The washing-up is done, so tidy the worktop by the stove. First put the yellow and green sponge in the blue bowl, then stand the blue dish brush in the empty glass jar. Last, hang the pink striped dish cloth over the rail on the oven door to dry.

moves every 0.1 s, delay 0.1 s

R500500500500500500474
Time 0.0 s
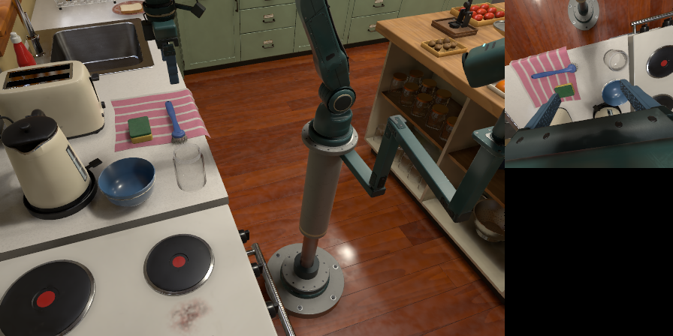C544 R448612454500600500532500405110

R498503502500498500500
R495508504500494500500
R490514507500489500500
R487519509500485500500
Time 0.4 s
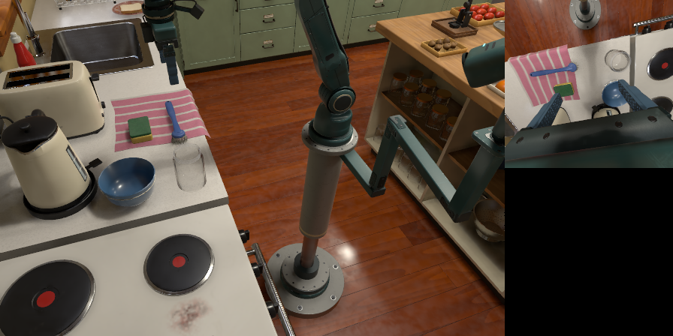C544 R447614456500600500537500407093

R485522511500483500500
R484523511500482500500
R484523512500481500500
R484522512500481500500
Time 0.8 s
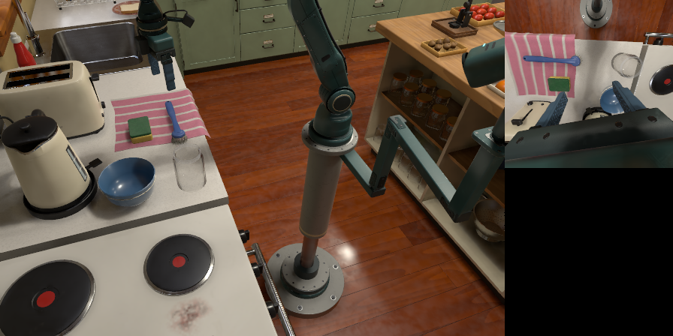C544 R441623460500600500559500419084

R484522511500482500500
R484523511500482501500
R484523512500482501500
R484523511500482500500
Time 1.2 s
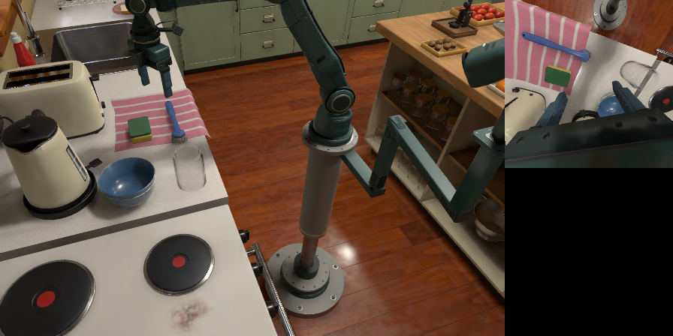C544 R434632465500600500578500438084

R483523511500482500500
R484523512500482500500
R484523512500482501500
R484523512500481501500
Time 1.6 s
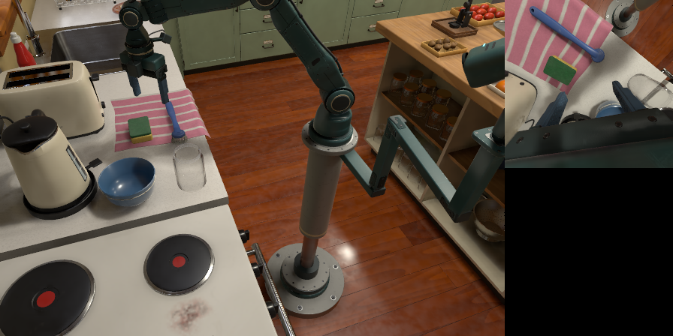C544 R427642470501600500592499460084

R484523511501481500500
R484523511501481500500
R483523511500482500500
R484522512500482500500
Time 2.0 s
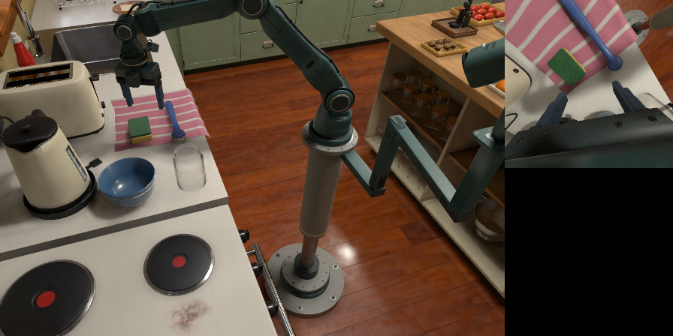C544 R421652474500600500599500486084

R484524512500482500500
R484524511500482501500
R484522511500482501500
R485521511500482500500
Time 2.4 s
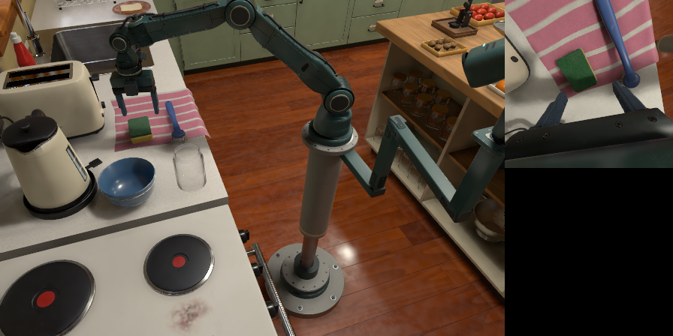C544 R414661479500600500599500512084

R487519510500485500500
R490514507500489500500
R494508504500493500500
R498503502
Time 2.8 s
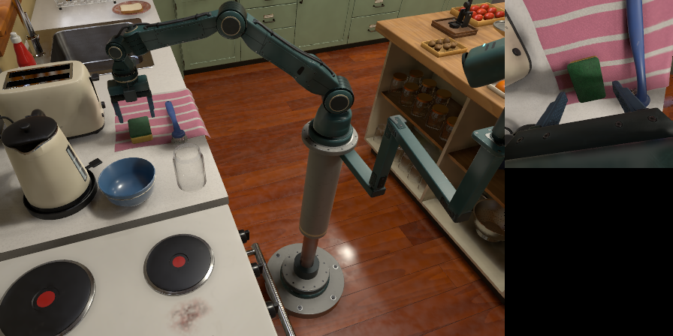C544 R409668483500600500595500532084

hold
R500500500
hold
R500502500
R500508500
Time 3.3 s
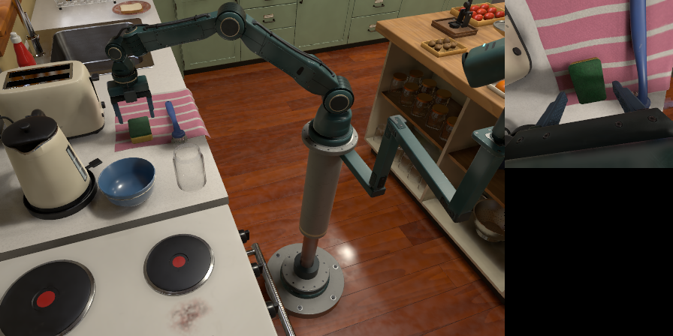C544 R409669483500600500594500533084

R500516501
R500522502500501500500
R500524502
R500521502
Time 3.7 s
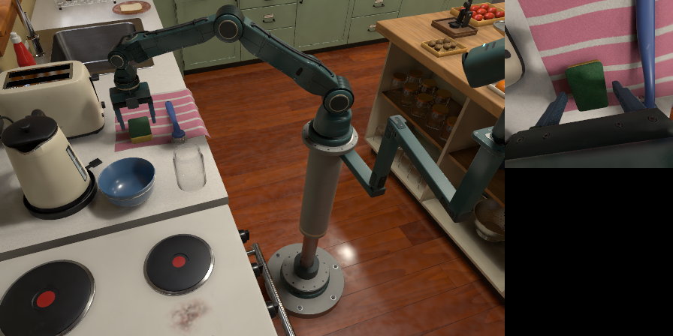C544 R409675483500600500595500532084

R500517501
R500509501
hold
hold
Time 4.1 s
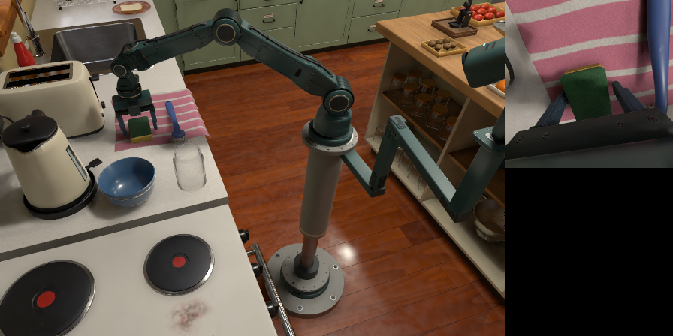C544 R409681484500600500595500532084

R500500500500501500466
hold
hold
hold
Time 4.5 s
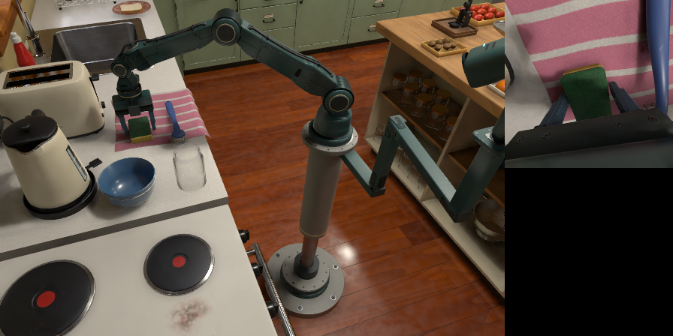C544 R409681484500600500595500531063

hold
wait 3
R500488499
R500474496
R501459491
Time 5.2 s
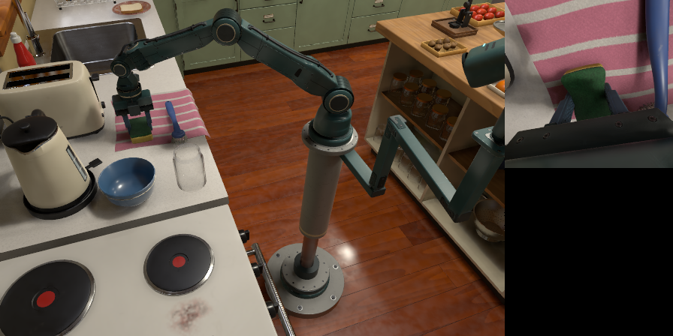C544 R409678484500600500595500531052

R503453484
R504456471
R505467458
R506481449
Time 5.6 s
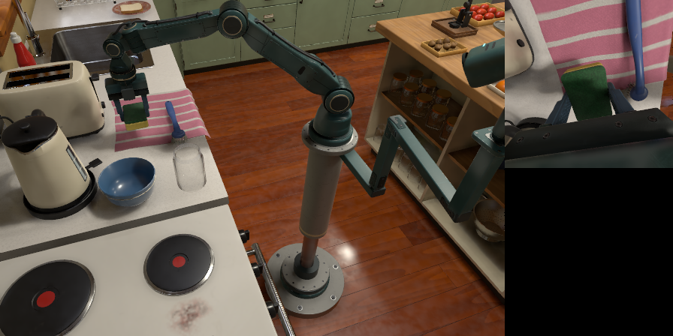C544 R410661475500600500595500531063

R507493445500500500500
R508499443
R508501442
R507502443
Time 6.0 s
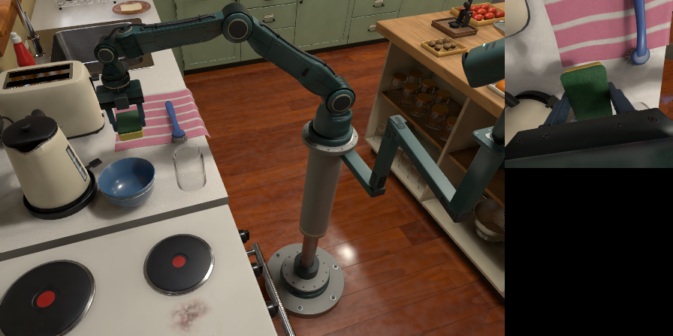C544 R413657455500600500595500531065

R507502443
R507501444
R507501447
R505502458
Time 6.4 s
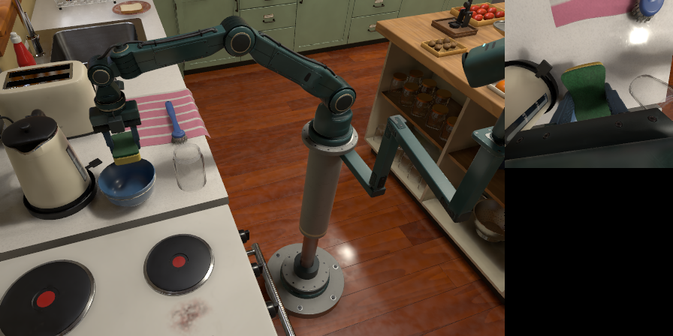C544 R416658428500600500595500531052

R503501469
R502501483
hold
R500500500
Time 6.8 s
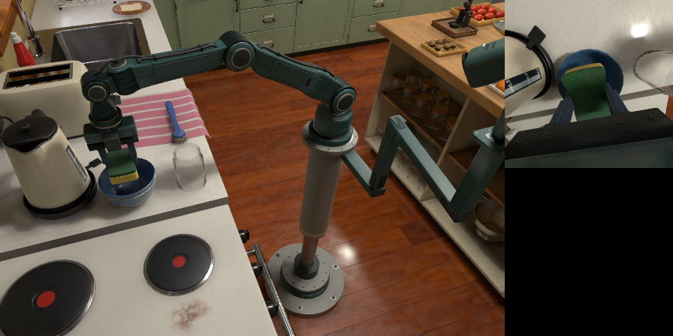C544 R417658417500600500595500531051

hold
hold
hold
R500512501
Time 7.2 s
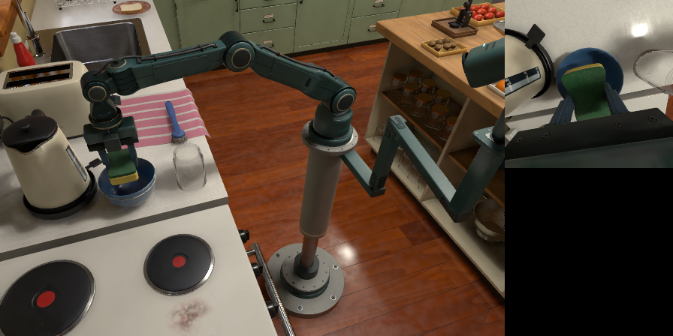C544 R417658418500600500595500531051

R500524501
R501534501
R501535501
R501532501
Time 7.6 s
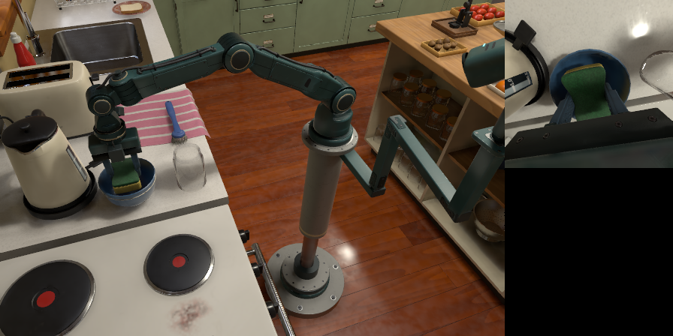C544 R417670418500600500595500531051

R500525501
R500516501
hold
hold
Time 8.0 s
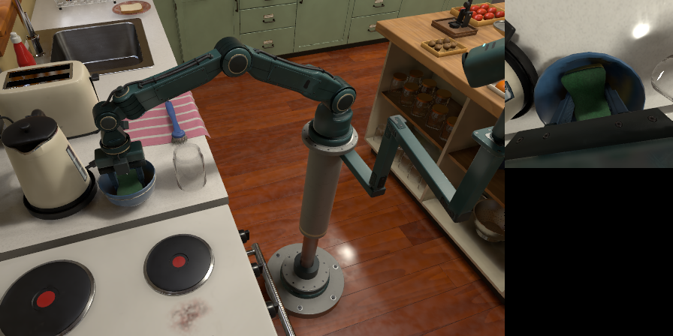C544 R417677418500600500595500531051

hold
R500500500500500500521
hold
hold
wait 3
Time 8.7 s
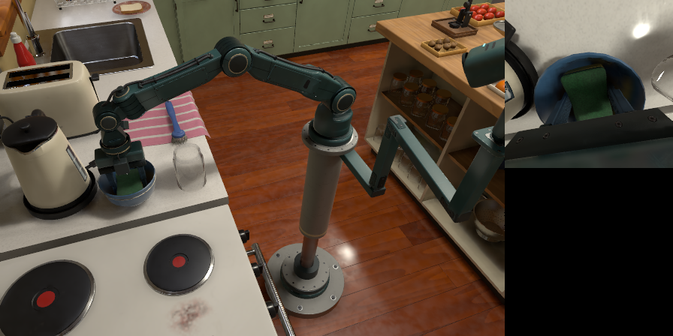C544 R417677418500600500595500531072

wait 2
R500489500
R500477500
R500463502499500502500
R501457505499500504500
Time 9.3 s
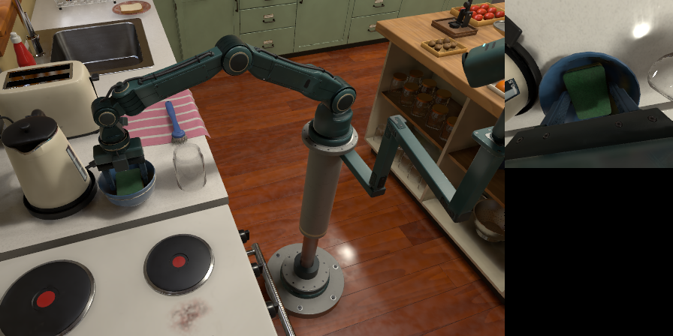C544 R417673418500600500595500531072

R502456513497500509500
R503463522497500513500
R508474535501500513500
R513487545508501510500
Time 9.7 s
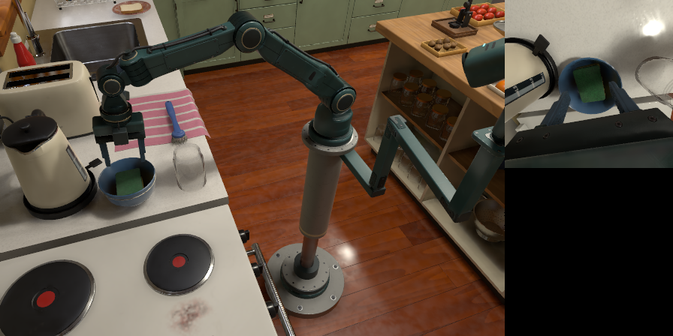C544 R418656423488599496594512531072

R516497551513502507500
R517503552516502504500
R517506552517502502500
R518507552517502502500
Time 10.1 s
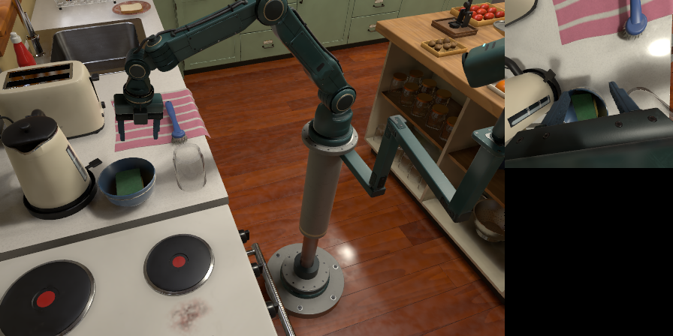C544 R424653443477597511593518532072

R518507553517503502500
R518506553517503502500
R517507552517503502500
R516511551516502501500
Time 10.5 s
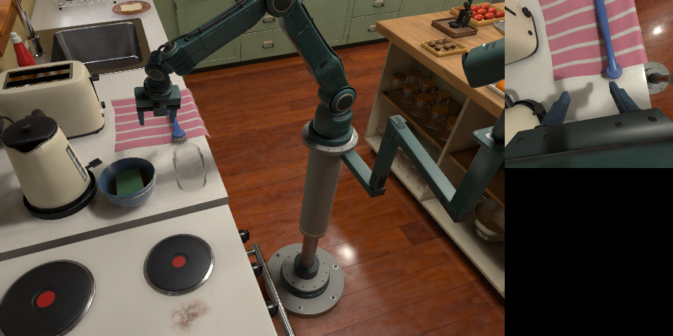C544 R431656465475591534594514532072

R511519546512501498500
R506525539509501495500
R502526527505501494500
R499521516502501494500
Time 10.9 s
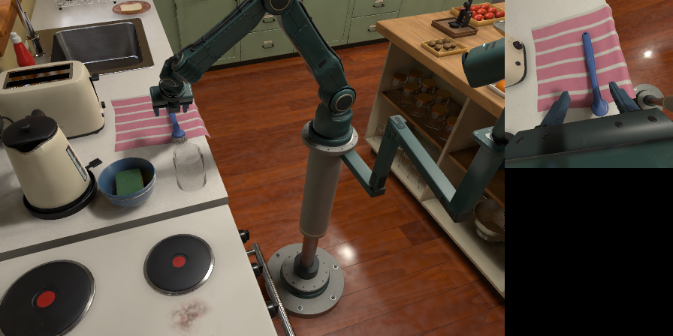C544 R436663484478584550594506532072

R499512507
R500504502
hold
hold
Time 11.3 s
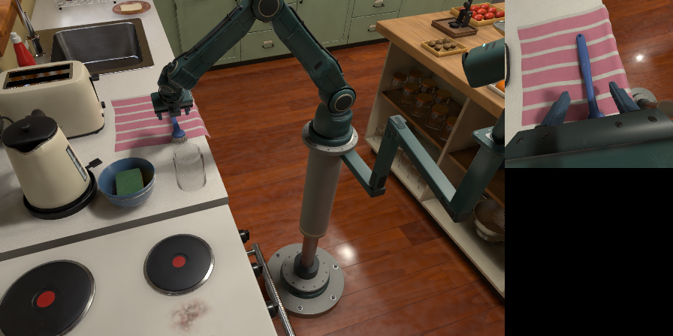C544 R436668488483584552595500532072

R499508502
R498515504
R498520506
R498520507
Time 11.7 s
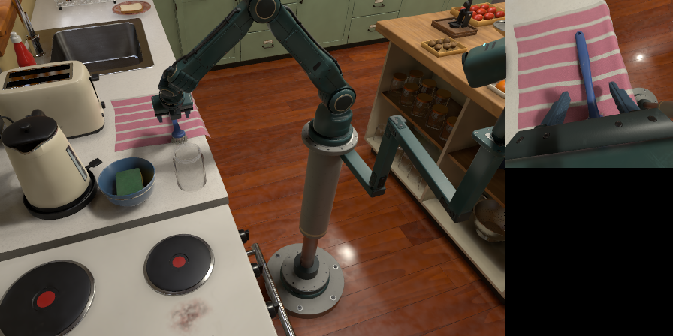C544 R436672489483584552595500532072

R499520507
R499517505
R499510503
hold
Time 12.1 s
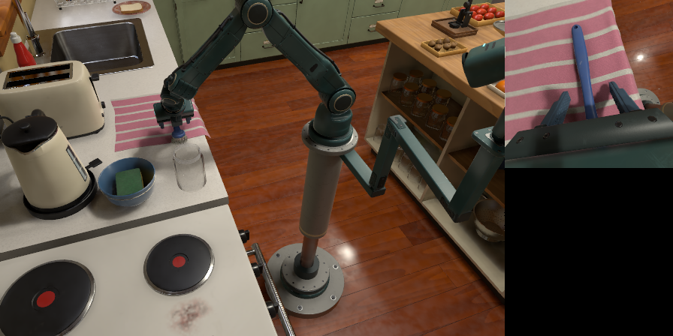C544 R435680492483584552595500532072

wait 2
R500500499500500500460
R500500500500500500460
R500500500500500500460
hold
R500500500500500500460
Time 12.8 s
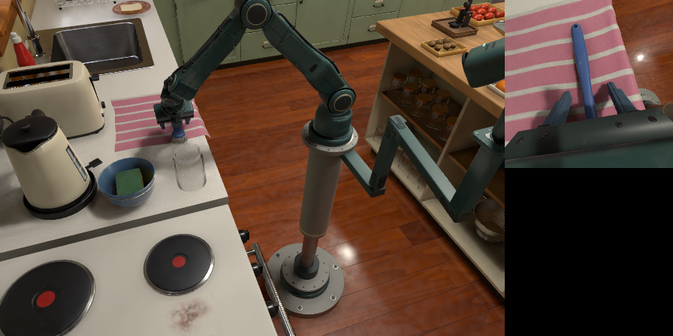C544 R435680492483584552595500532056

R500500500500500500466
hold
hold
hold
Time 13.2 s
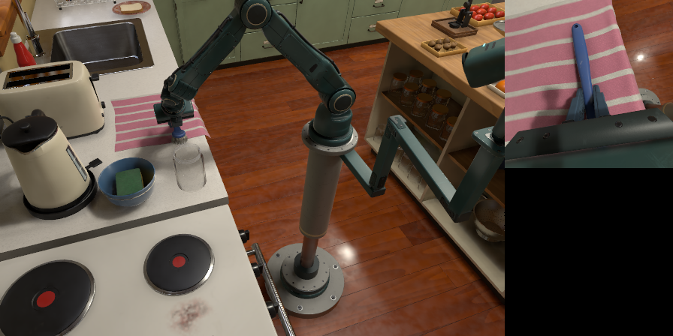C544 R435680492483584552595500532016

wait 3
R500489500499500501500
R500476499497500503500
R500461496494499505500
R502453493492499506500
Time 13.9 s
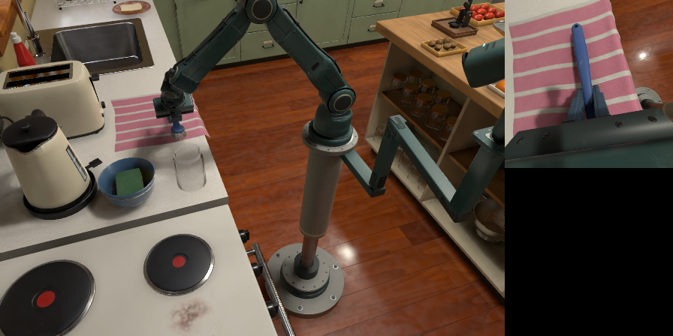C544 R435674492480585549595504532016

R506451486489498506500
R510455478485497505500
R512459473483496504500
R513462471483495504500
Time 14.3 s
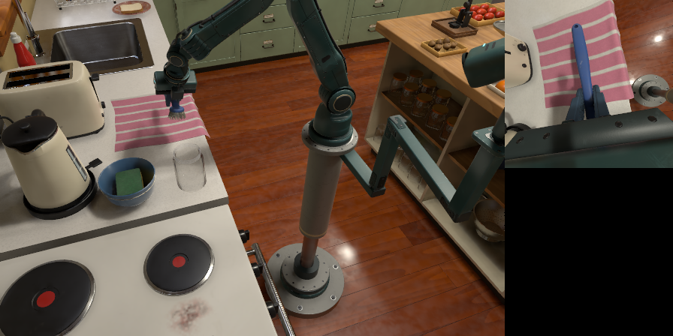C544 R438654485472590533593517533016

R513463471482495504500
R514463470482495503500
R514463469482495503500
R515463468482495503500
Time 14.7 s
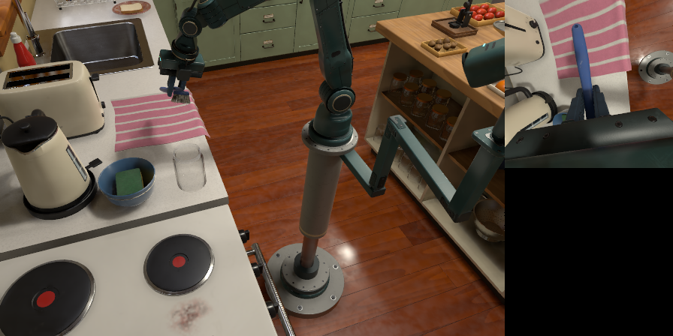C544 R444639472465593508589530534016

R516466466481495501500
R518470465481495499500
R519474463482495497500
R521478462482494495500
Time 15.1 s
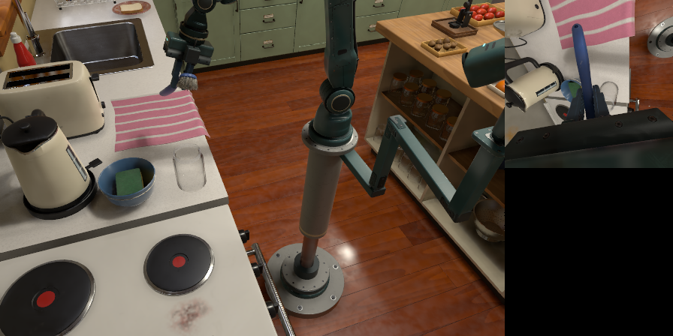C544 R452624456465591478586540530016

R522483460483494493500
R523486460484494491500
R523489461485494490500
R522490464485494491500
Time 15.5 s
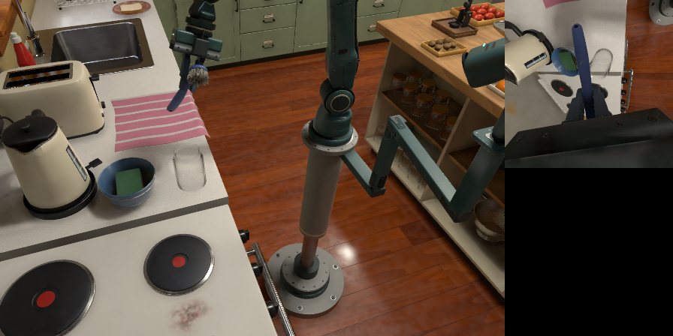C544 R460618442476588458588538529016

R517492470488495493500
R512494479491496494500
R505498488
R501500496
